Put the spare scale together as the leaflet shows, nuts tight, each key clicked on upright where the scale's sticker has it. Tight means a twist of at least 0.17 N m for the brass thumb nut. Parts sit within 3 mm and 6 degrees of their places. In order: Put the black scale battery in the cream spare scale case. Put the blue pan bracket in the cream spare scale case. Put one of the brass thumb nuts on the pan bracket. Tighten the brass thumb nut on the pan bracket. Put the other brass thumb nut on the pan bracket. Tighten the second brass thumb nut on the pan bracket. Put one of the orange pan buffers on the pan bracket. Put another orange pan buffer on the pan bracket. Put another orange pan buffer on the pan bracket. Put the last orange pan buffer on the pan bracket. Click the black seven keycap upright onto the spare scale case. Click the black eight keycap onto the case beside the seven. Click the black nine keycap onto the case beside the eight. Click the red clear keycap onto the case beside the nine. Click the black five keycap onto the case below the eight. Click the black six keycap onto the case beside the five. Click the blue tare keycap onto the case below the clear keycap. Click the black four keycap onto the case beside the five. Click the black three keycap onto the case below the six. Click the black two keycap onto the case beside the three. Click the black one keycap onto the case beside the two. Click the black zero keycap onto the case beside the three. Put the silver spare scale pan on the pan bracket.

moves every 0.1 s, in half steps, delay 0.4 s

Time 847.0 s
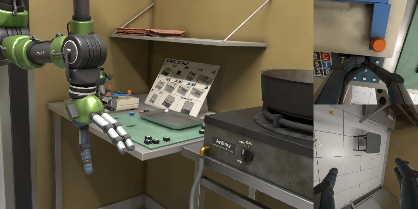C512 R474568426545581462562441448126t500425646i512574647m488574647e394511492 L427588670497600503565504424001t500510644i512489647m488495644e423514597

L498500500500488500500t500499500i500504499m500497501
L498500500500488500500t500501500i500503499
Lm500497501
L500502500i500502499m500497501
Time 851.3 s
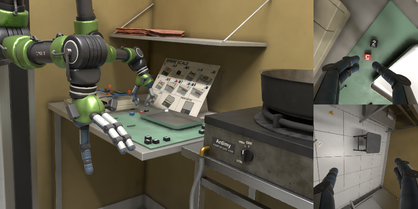C512 R474568426545581462562441448126t500425646i512574647m488574647e394511492 L483589665491600502596509474029t500523645i512477647m488478647e429514595

hold
hold
hold
L494514499500498498500
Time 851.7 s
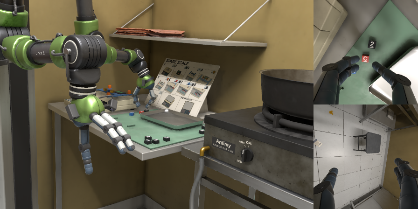C512 R474568426545581462562441448126t500425646i512574647m488574647e394511492 L484591665491600502596509475029t500523645i512477647m488478647e430514595

L490530501
L490536499
L492532499500498500500
L496522498
L498516498
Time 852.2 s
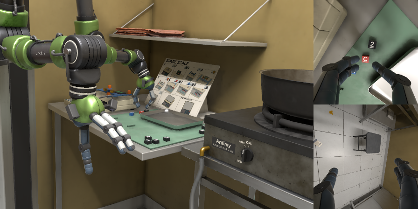C512 R474568426545581462562441448126t500425646i512574647m488574647e394511492 L484592665492600502597509475029t500523645i512477647m488478647e430514595

L498510498
Lt500497500i500504500m500504500
Lt500491500i500505500m500505500
L498500500t500496500m500505500
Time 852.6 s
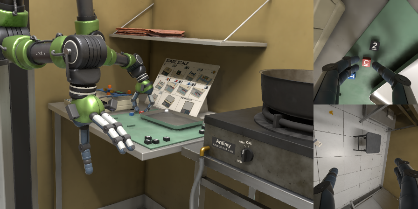C512 R474568426545581462562441448126t500425646i512574647m488574647e394511492 L483597665492600502597509476029t500523645i512477647m488478647e430514596

Lt500496500i500505500m500505500
Lt500497500i500505500m500505500
Lt500501500i500502500m500501500
Lt500497499i500502499m500502499
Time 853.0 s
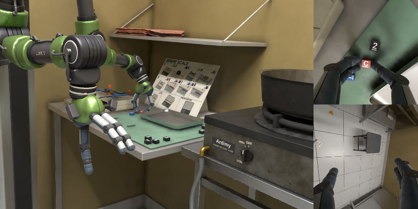C512 R474568426545581462562441448126t500425646i512574647m488574647e394511492 L483598665492600502597509476020t500518645i512481647m488481647e430514596

Lt500493497i500504498m500504498
L498496498t500491497i500505498m500506498
L496474500
L492450501500502500500i500506498m500506498
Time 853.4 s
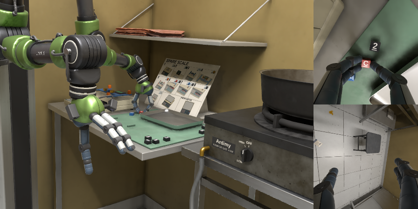C512 R474568426545581462562441448126t500425646i512574647m488574647e394511492 L483598665492600502597509476018t500518646i512483647m488484647e430514597

L472438499500510500500m500507498
L444436493500520502500
L401442488501534506500
L365446481503546508500
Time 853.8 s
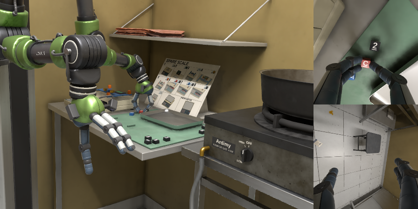C512 R474568426545581462562441448126t500425646i512574647m488574647e394511492 L483595665492600502597509476015t500516645i512484646m488484647e430514596

L337454480505554511500
L325464480505560511500
L328474491505560511500
L340482502505556509500
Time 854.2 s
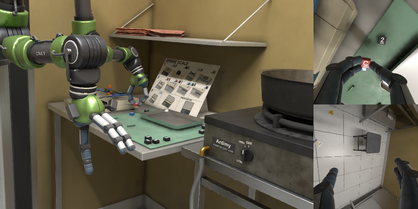C512 R474568426545581462562441448126t500425646i512574647m488574647e394511492 L474587664491599504593510466015t500516645i512484646m488484647e427514592

L371492512503546506500
L403504516500534504500
L440514515496522501500
L467520510494512497500
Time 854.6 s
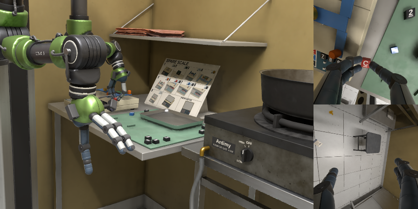C512 R474568426545581462562441448126t500425646i512574647m488574647e394511492 L445581662488599511576516437015t500516645i512484646m488484647e424515583

L483518504492506497500
L492514501495502495500
L494508499494500497500
hold
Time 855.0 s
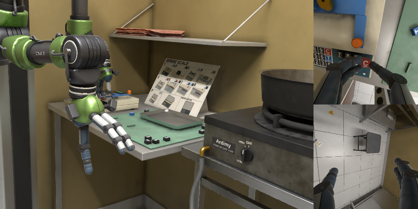C512 R474568426545581462562441448126t500425646i512574647m488574647e394511492 L434582664489599512566516426015t500516645i512484646m488484647e424515584

L496502500
hold
hold
hold
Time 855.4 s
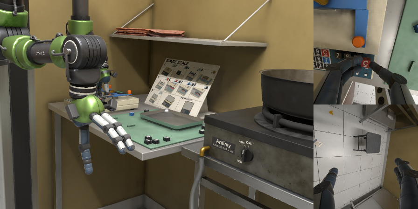C512 R474568426545581462562441448126t500425646i512574647m488574647e394511492 L432584665492599509565513425015t500516645i512484646m488484647e424515587

hold
L498502498498496498500
L499504496495492495500
L499508496495490495500
L498512498497492496500
L498516498
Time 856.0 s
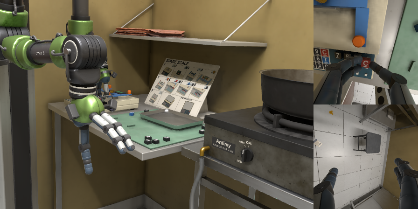C512 R474568426545581462562441448126t500425646i512574647m488574647e394511492 L432584665492599509565512425015t500516645i512484646m488484647e424515587

L496518500
L496516500
L496514500
hold
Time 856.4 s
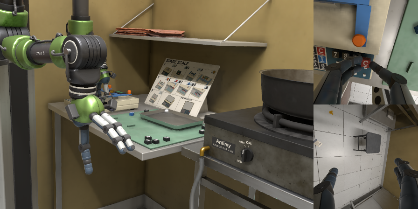C512 R474568426545581462562441448126t500425646i512574647m488574647e394511492 L432586664494600506568509428015t500516645i512484646m488484647e424515588

hold
hold
hold
L500502498
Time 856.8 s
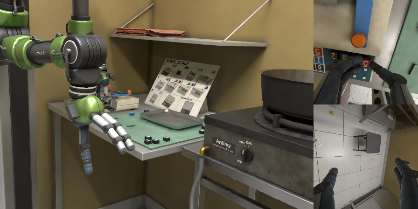C512 R474568426545581462562441448126t500425646i512574647m488574647e394511492 L431588664494600506569508428015t500516645i512484646m488484647e424515589

L502502500500498500500
L502502500500496500500
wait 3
Lt500494498i500504499m500505498
Lt500497499i500502499m500502499
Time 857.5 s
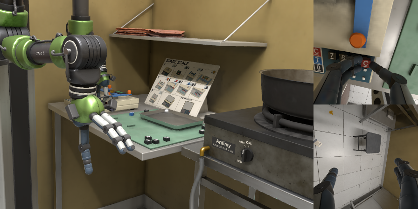C512 R474568426545581462562441448126t500425646i512574647m488574647e394511492 L432589664494600506570509429015t500516645i512484646m488485646e424515589

Lt500501500i500499500m500499500
Lt500502500i500498500m500498500
Lt500503500i500497500m500497500
hold
Li500497501
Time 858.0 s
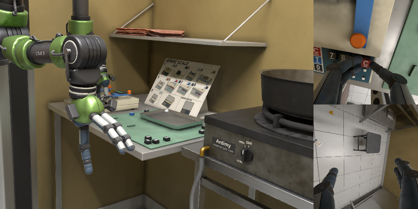C512 R474568426545581462562441448126t500425646i512574647m488574647e394511492 L432589664494600506570509429016t500517645i512484646m488484646e424515589

L498494500496506498500i500497501m500497501
L498488502493512493500t500499501i500499502m500501501
L498486502493514493500t500496500i500502501m500504500
Li500504500m500505500
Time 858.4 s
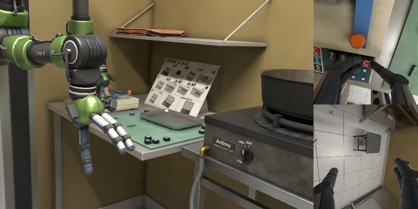C512 R474568426545581462562441448126t500425646i512574647m488574647e394511492 L432589664494600506570509429020t500520645i512483645m488483646e424515589

L500496500t500495500i500506500m500505500
L500502500t500495500i500505500m500504500
L500506498i500504500
L500506500t500497499i500502499m500503499
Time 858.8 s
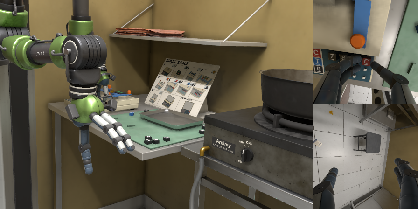C512 R474568426545581462562441448126t500425646i512574647m488574647e394511492 L432588664496600504567505426019t500519646i512482647m488483647e424515591

L500506500t500499500i500502500m500501500
Lt500498499i500502499m500502499
Lt500495499i500504499m500504499
Lt500492497i500506498m500506498
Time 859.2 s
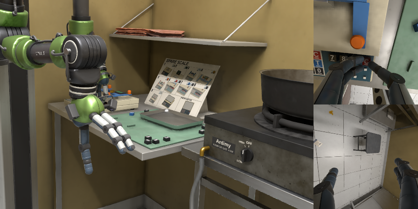C512 R474568426545581462562441448126t500425646i512574647m488574647e394511492 L432588664497600503565504424008t500513645i512488647m488488647e424515591

Li500506498
hold
hold
L500504498
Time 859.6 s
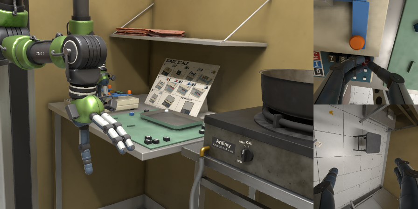C512 R474568426545581462562441448126t500425646i512574647m488574647e394511492 L432588665497600503565504424004t500511645i512490646m488490646e424514592

L500508498
L500510498
L500512498
L498514498
L498516498
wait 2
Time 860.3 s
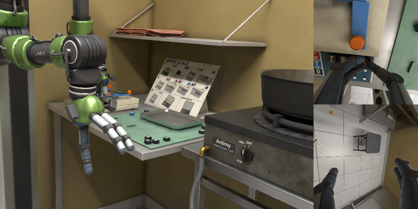C512 R474568426545581462562441448126t500425646i512574647m488574647e394511492 L432588665497600503565504424004t500511645i512489646m488490646e424514592

hold
L498506498t500494498
L498496498500500502500t500497499i500503499m500503499
L502478496505502507500t500507501i500494500m500494500
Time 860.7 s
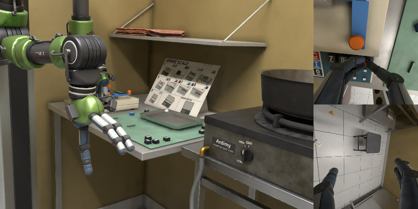C512 R474568425545581462562441448126t500425646i512574647m488574647e394511492 L432589665497600503565504424004t500511644i512489646m488490646e424514592

L509460491513508510500t500512501i500489500m500489500
L525454481521522511500t500513501i500488500m500488500
L540464469523542511500
L564482458523566509500t500503500
L583496452523588507500
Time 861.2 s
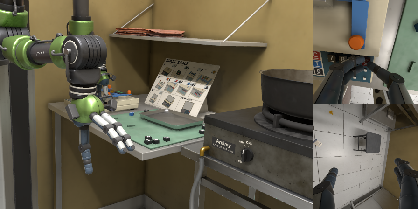C512 R474568426545581462562441448126t500425646i512574647m488574647e394511492 L432588664496600504565506424009t500513645i512488646m488488646e424515591

L593506449520602502500
L597508448516610500500
L595510447510612499500
L596510445506614499500
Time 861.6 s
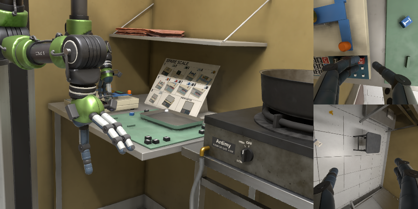C512 R474568425545581462562441448126t500425646i512574647m488574647e394511492 L441582659493598519540520411029t500524645i512477646m488478646e423515580

L595508449504614500500
L597506454502616500500
L598504460500616502500
L599504464498614504500
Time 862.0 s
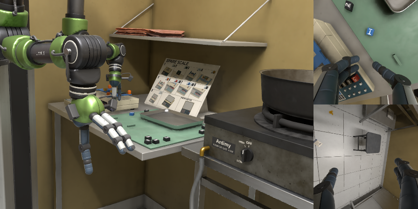C512 R474568426545581462562441448126t500425646i512574647m488574647e394511492 L456584652507596527483528405029t500524645i512477646m488477646e420514576

L601502462498614504500
L604500461497614506500
L604496459497614508500
L602496458499614508500
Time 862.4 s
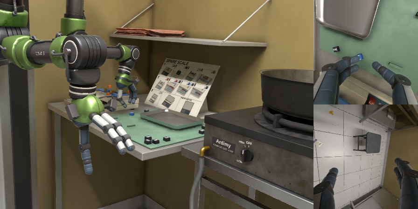C512 R474568426545581462562441448126t500425646i512574647m488574647e394511492 L470585646519596521437528428029t500524645i512477646m488477646e419514578

L600494460499614508500
L598494460501616508500
L598492460503616508500
L598492458503616508500
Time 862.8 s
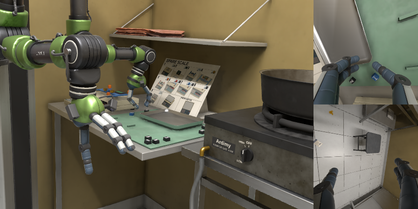C512 R474568426545581462562441448126t500425646i512574647m488574647e394511492 L486585639524597506406525477029t500524645i512477646m488477646e423515584

L600492458505614507500
L602492458505614507500
L602490458505614505500
L602490458506616503500
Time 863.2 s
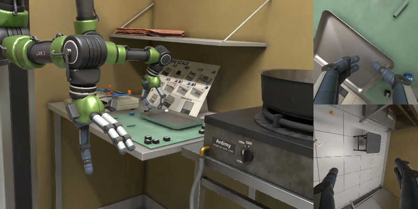C512 R474568426545581462562441448126t500425646i512574647m488574647e394511492 L503584632517598492412519543029t500524645i512477646m488477646e433514590

L600492456506616501500
L598494456506616499500
L598496456506614499500
L600500456506614497500
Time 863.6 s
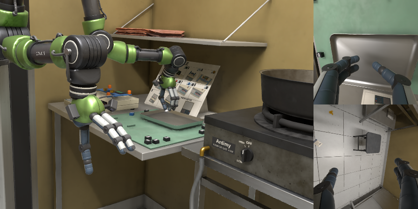C512 R474568426545581462562441448126t500425646i512574647m488574647e394511492 L519583626507599486452515586029t500524645i512477646m488477646e443513592

L600504458506614497500
L600508460504614497500
L593516463504608497500
L583524466503598494500
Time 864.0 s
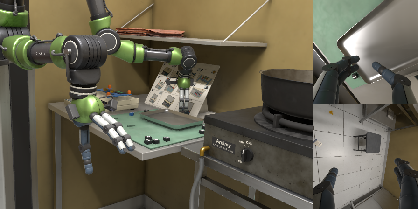C512 R474568426545581462562441448126t500425646i512574647m488574647e394511492 L534583620498599488511512599029t500524645i512477646m488477646e450511591

L566528474501578494500
L549526482501558494500
L532522490500538496500
L517518492500524498500
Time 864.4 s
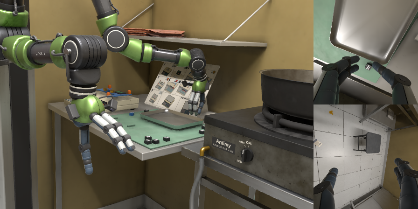C512 R474568426545581462562441448126t500425646i512574647m488574647e394511493 L548584615493599492559510580029t500524645i512477646m488477646e457509591

L509514495
L502512496
L498510498
L498508500
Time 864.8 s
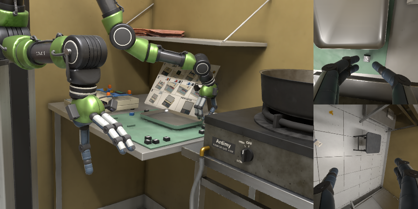C512 R474568426545581462562441448126t500425646i512574647m488574647e394511493 L556589612493600496582509556029t500524645i512477646m488477646e464505591

L498504500
hold
hold
hold
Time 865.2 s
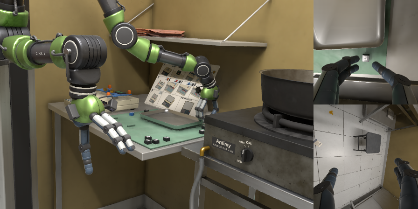C512 R474568426545581462562441448126t500425646i512574647m488574647e394511493 L556591611493600496584509554029t500524645i512477646m488477646e465505592

L496512500500498500500
L492526501498494498500
L492532501
L492530501
L496522501500498500500
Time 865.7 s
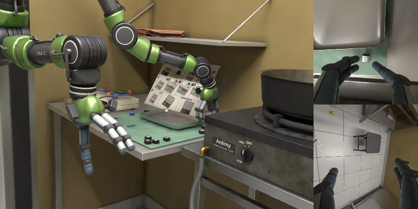C512 R474568426545581462562441448126t500425646i512574647m488574647e394511493 L556592611493600495583508555029t500524645i512477646m488477646e466505592

L496516501
L498510500
L498506500
hold
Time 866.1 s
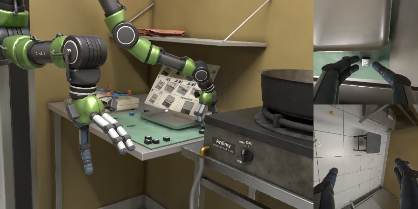C512 R474568426545581462562441448126t500425646i512574647m488574647e394511493 L556596611494600495582508556029t500524645i512477646m488477646e467504592

hold
hold
Lt500497500i500503500m500503500
Lt500493500i500507500m500507500
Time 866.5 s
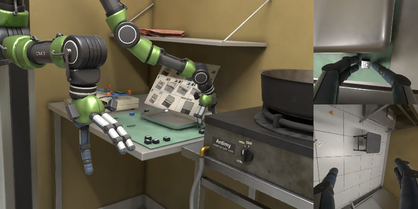C512 R474568426545581462562441448126t500425646i512574647m488574647e394511493 L556598612493600495582508557029t500523645i512477646m488477646e468504592

Lt500497500i500502500m500502500
Lt500494498i500505499m500505499
Lt500492497i500506498m500506498
hold
L498492500
L500464500i500505499
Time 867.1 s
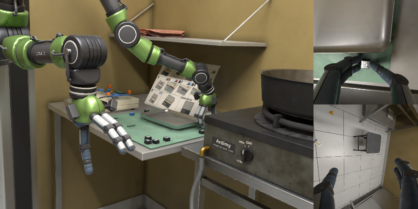C512 R474568426545581462562441448126t500425646i512574647m488574647e394511493 L556598612493600495582508557020t500519645i512481646m488481646e468504592

L500432500t500495499m500505499
L500410500
L498406500
L496430500
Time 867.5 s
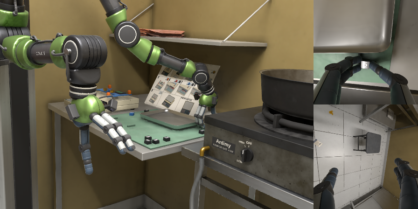C512 R474568426545581462562441448126t500425646i512574647m488574647e394511493 L556598612493600495582509557016t500516644i512483646m488483646e467504592

hold
hold
L498494500
hold
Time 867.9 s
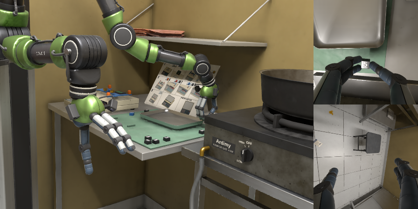C512 R474568426545581462562441448126t500425646i512574647m488574647e394511493 L556585612494600495582508557016t500516644i512483646m488483646e462506591

hold
Lt500493498i500506498m500505498 B500499501
B502492508
B507479520
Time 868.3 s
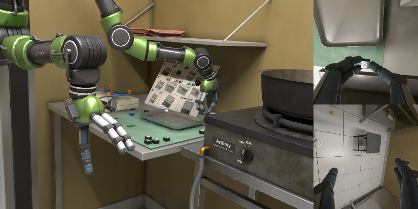C512 R474568426545581462562441448126t500425646i512574647m488574647e394511493 L556582612493600495582508557016t500516644i512483646m488483646e462507591

B512464534
B516452545
B519445551
B520443553
